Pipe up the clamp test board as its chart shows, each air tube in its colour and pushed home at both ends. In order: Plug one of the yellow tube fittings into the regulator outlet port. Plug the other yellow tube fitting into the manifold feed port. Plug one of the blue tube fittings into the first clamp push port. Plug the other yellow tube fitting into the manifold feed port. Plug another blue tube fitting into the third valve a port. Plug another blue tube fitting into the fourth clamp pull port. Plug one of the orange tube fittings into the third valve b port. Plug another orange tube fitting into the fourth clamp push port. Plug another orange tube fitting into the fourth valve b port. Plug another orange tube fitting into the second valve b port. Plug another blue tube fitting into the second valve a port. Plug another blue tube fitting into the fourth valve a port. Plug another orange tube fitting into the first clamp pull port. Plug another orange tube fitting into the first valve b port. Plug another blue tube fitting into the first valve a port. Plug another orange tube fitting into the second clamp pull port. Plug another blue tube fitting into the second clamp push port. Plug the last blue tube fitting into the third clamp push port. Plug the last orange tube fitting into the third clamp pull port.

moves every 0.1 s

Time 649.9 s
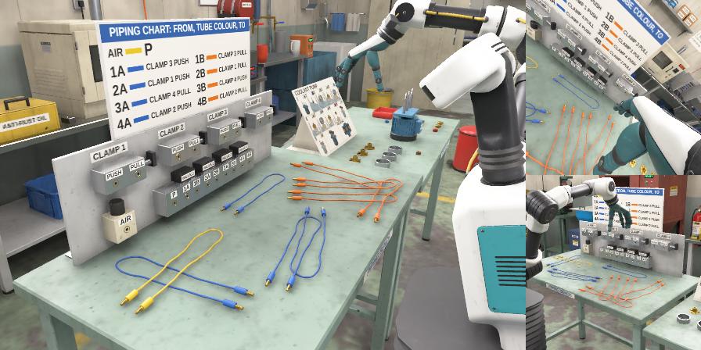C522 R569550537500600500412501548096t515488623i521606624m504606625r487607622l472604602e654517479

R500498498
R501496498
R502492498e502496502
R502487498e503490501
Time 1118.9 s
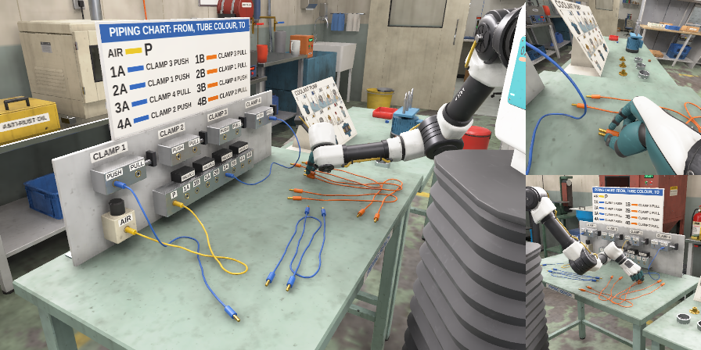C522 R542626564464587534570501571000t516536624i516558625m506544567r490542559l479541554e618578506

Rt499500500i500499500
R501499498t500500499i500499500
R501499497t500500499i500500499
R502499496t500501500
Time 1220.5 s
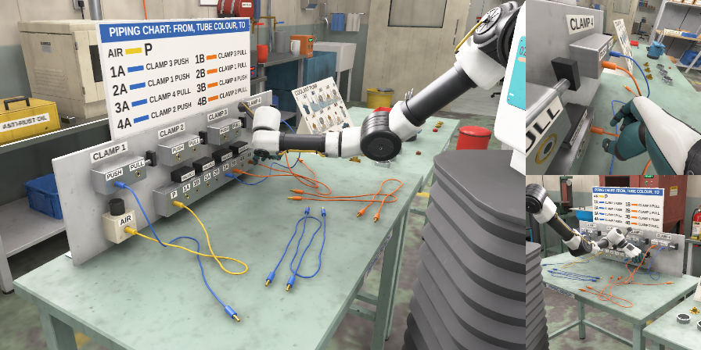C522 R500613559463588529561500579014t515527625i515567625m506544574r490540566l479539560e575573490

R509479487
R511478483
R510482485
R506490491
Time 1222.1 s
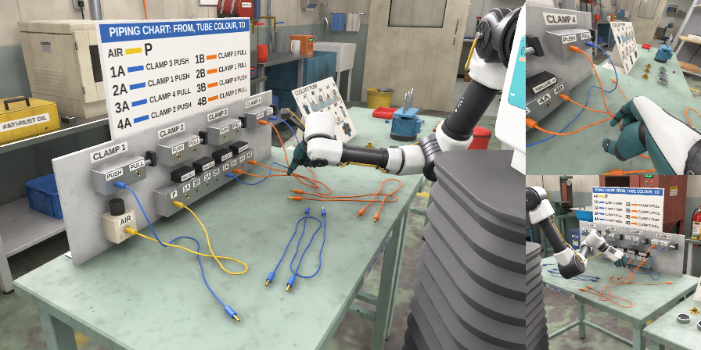C522 R526614534457588519539500592014t515527625i515567625m506544574r490540566l479539560e613587490

R518525491499493500500
R513522495500496500500
R508516497
R504508498
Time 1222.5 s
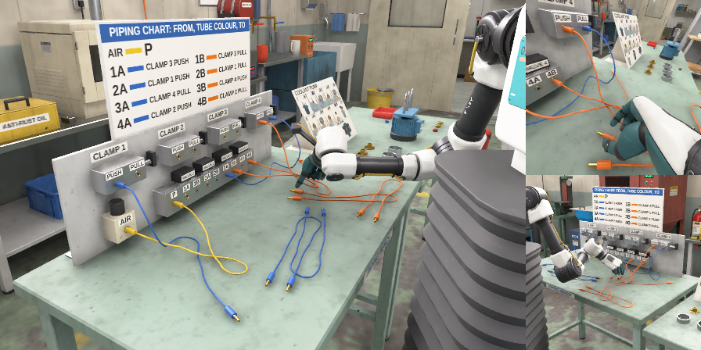C522 R531622532456588516535500594014t515527625i515567625m506544574r490540566l479539560e622588490

R501502499
hold
hold
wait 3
R498498499
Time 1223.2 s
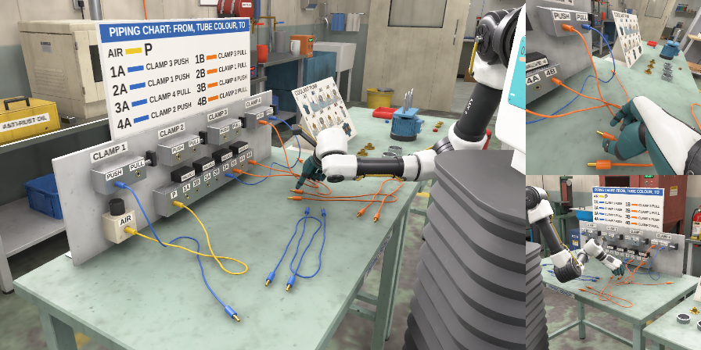C522 R531623532456588516535500594014t515527625i515567625m506544574r490540566l479539560e623588489

hold
R499499499
hold
hold
hold
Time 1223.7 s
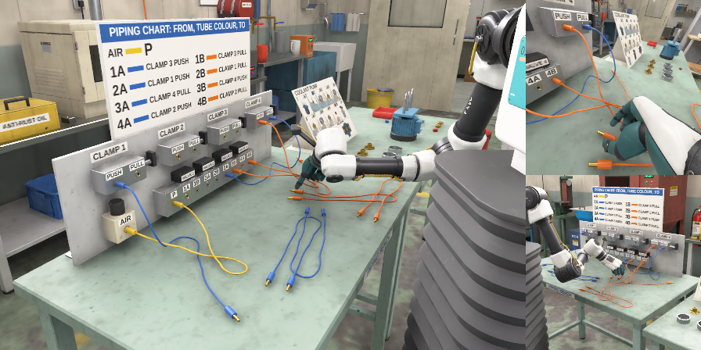C522 R531623532456588516535500594014t515527625i515567625m506544574r490540566l479539560e622588489

R501505499500501500500
R502511500500502500500
R502512500500502500500
R501508499
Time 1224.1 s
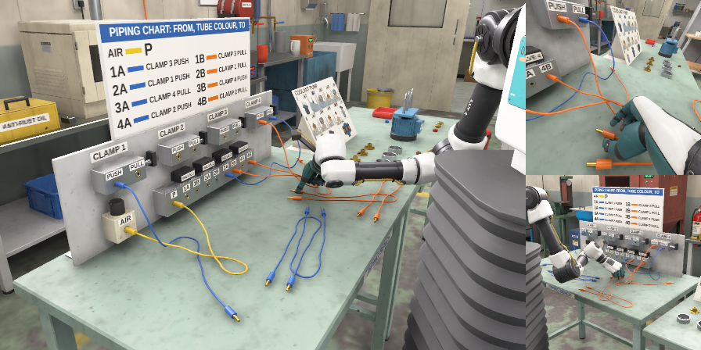C522 R531627532456588517537500593014t515527625i515567625m506544574r490540566l479539560e622589488

R500505499
R500504499
R500503499
R500502499
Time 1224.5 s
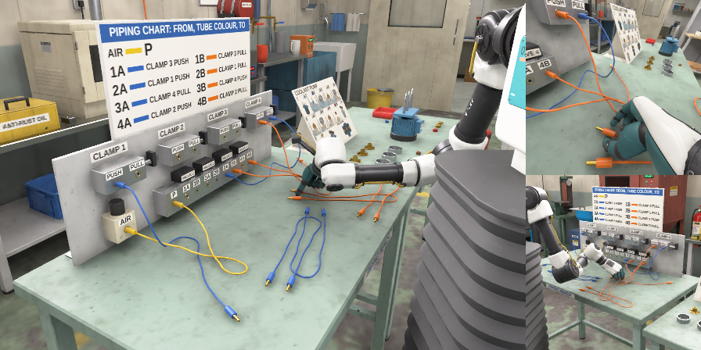C522 R531629532456588517537500593013t515527625i515567625m506544574r490540566l479539560e622589487

hold
hold
Rt499506500i500495500
hold
Ri500495500
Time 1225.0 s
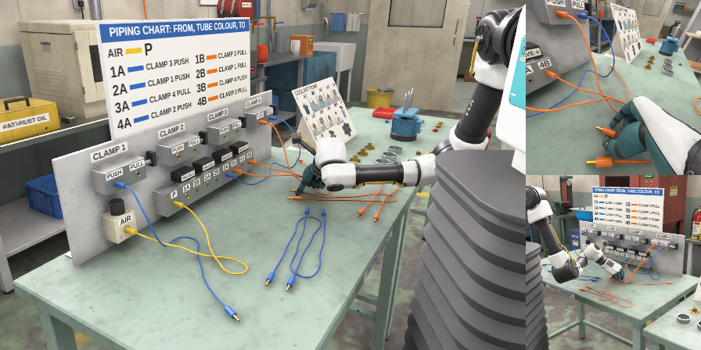C522 R531629532456588517537501593009t516530625i515564626m506544574r490540566l479539560e622589487

Rt499507499i501494500
Rt499507499i501495500
Ri501494500
Rt498503500i500494500
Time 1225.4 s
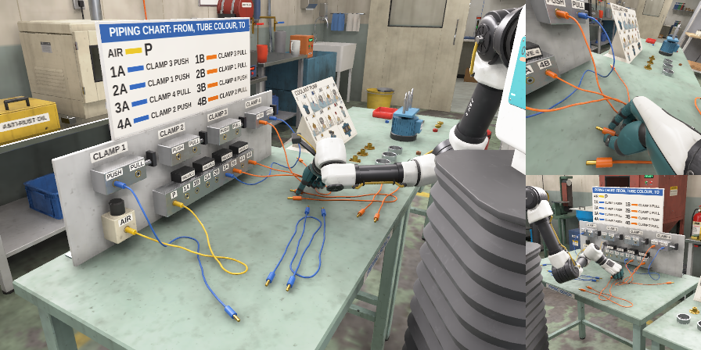C522 R531629532456588517537501593001t517535625i516559626m506544574r490540566l479539560e622589487

Rt499503499i500496499l500500499
Rt499508497i501492497m500500497r500500498l500500498
Rt500512495i502489495r500500497l500500497
Rt500512496m500500497
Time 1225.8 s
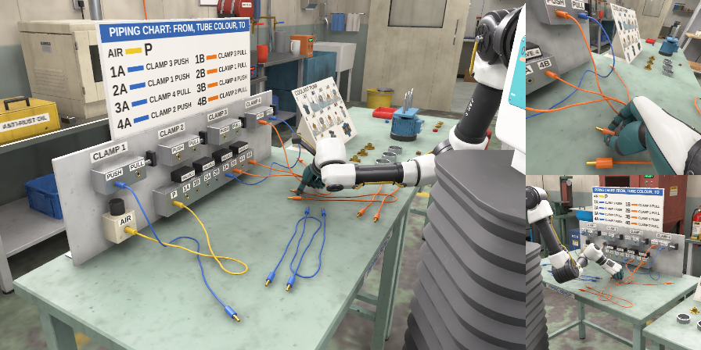C522 R531629532456588517537500593000t516535624i516557626m506544572r490540564l479539558e622589487

Rt500513496i502488496m500500497r500500497l501501497
Rm500500497r500500497
hold
Rt500512497m500500497r500500497l500500498
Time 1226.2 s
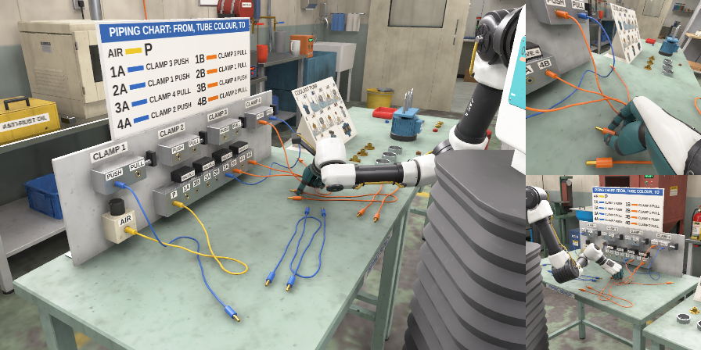C522 R531629532456588517537500593000t516536624i516557626m507544569r491540561l479540555e622589487

hold
hold
Rt500512496m500500497r499501498l500501498
hold
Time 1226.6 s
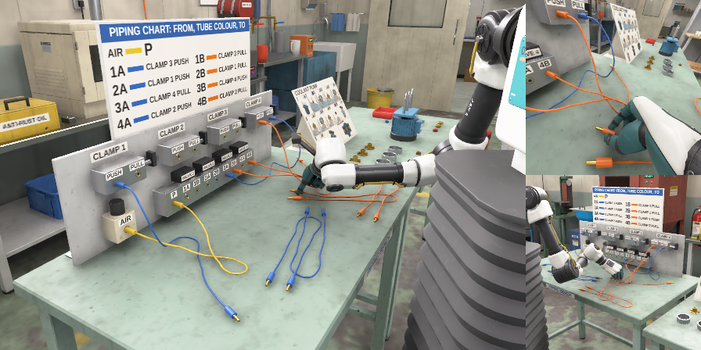C522 R531629532456588517537500593000t516536625i516557626m507544566r490541558l479541553e622589487

hold
R500499499m500501498r500501499l500501499
R500498499
R500497499
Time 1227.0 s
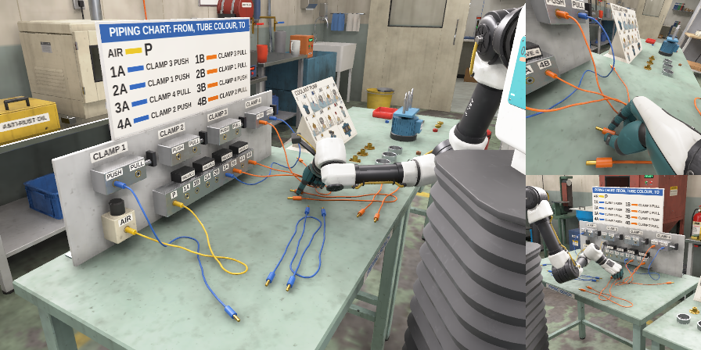C522 R531629532456588517537500593000t516536625i516557626m507545563r490542557l478542551e622589487

R500496499t500508497i501491497r500501499
R500494499t500505498i501494498m500500501r500501500
R500493499m500499502r500500501l500499501
R500493499i501495498r500500502l500499502
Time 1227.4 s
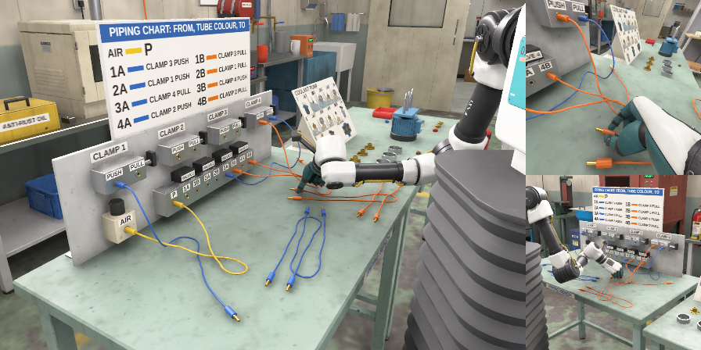C522 R531627532456588517537500593001t516535624i516557626m507544565r490542557l478541552e622589487

R500492499m500499502
R499493496500498500500
R499494493500495500500
R499494490500492500500
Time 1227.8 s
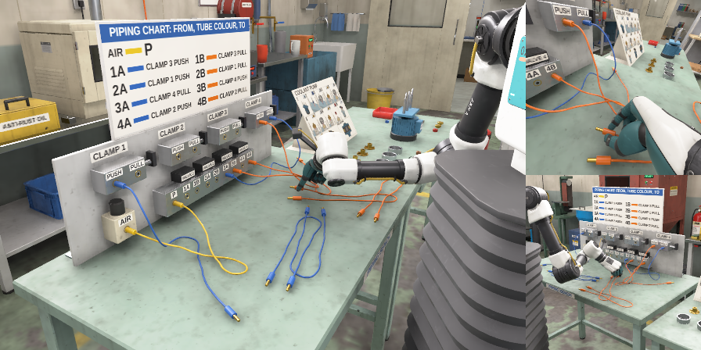C522 R531625531456588515533500595000t516535624i516557625m507544566r490542558l478541553e623588488

R498493487500490500500t501506499m500500501r500499501l501500501
R498496486500488500500
R497498485500488500500
R497500486500489500500
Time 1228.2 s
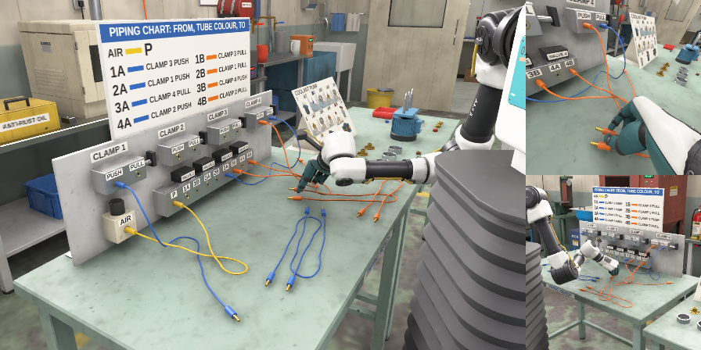C522 R530624525454588508517500599000t516535625i516558625m507544567r490541559l479541554e627588487

R497500487500490500500
R498500490500492500500
R498500493500494501500
R499500496
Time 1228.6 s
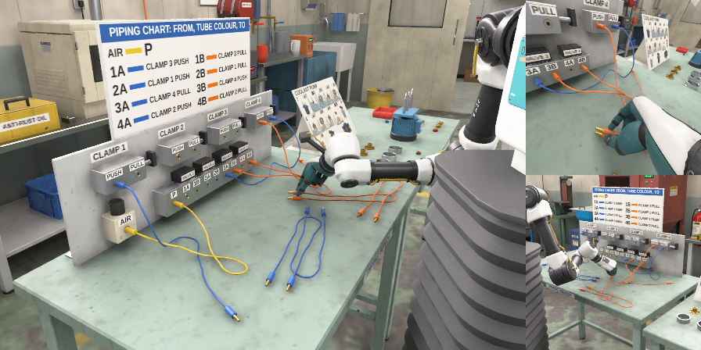C522 R529624521453588503507500600000t516536625i516558625m507544567r490541559l479541554e630588486

R500500498500499500500
R500499499
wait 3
R500500500
Rt502506498
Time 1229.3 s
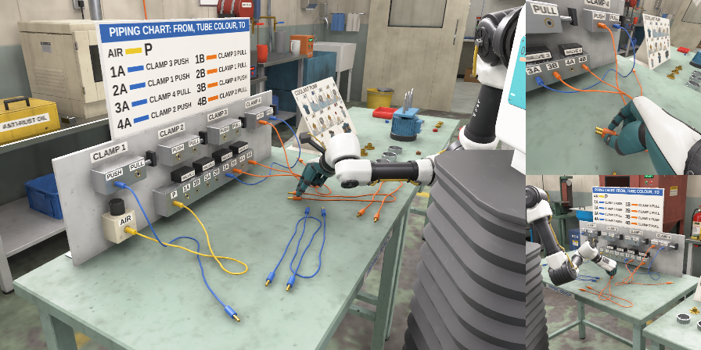C522 R529625521453588503506500600000t516536625i516558625m507544567r490541559l479541554e630588486

R500501500
hold
R500500499
hold
hold
